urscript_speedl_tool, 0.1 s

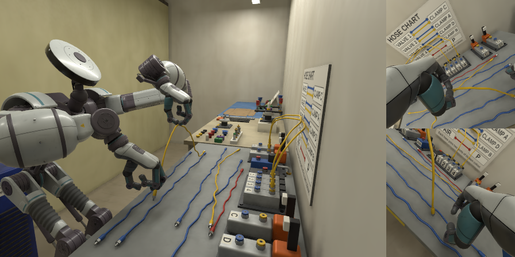R -150 371 710, 0 100 0, 100 0 -6, 13, tips 24 35 133, 26 82 135, 9 54 93. L -51 196 922, 5 100 -1, -95 5 32, 0, tips 25 -48 134, 28 -66 137, 9 -56 79. Base. Camera 433, 0 22 98, 100 -1 0

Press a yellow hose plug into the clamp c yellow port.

speedl(in_tool([0.078, 0.025, 0.056, -0.01, -0.01, 0.62]), a=5) # right
rq_move(228) # right
set_thumb([0.000, 0.000, 0.000]) # right
set_index([0.000, 0.000, 0.000]) # right
set_middle([0.000, 0.000, 0.000]) # right
speedl(in_tool([0.000, 0.000, 0.000, 0.00, 0.00, 0.00]), a=5) # left
rq_move(255) # left
set_thumb([0.000, 0.000, 0.000]) # left
set_index([0.000, 0.000, 0.000]) # left
set_middle([0.000, 0.000, 0.000]) # left
set_base([0.000, 0.000, 0.00])
